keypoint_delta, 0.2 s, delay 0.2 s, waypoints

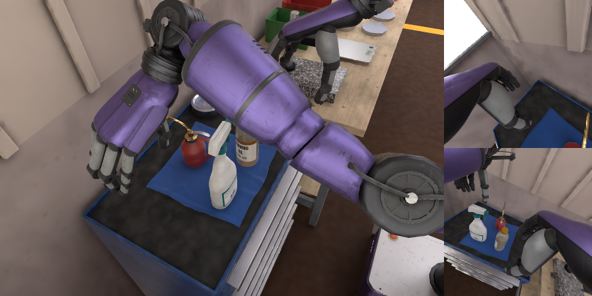R 165 516 671, -13 97 -23, -87 0 50, 113, tips 26 12 218, 37 151 220, 7 151 219, -22 152 213, -49 156 191. L -241 559 486, -6 100 7, 76 0 65, 118, tips 27 -10 218, 37 -154 220, 7 -154 219, -22 -154 213, -48 -157 191. Camera 784, -5 74 67, 100 6 0

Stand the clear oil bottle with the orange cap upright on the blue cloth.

done
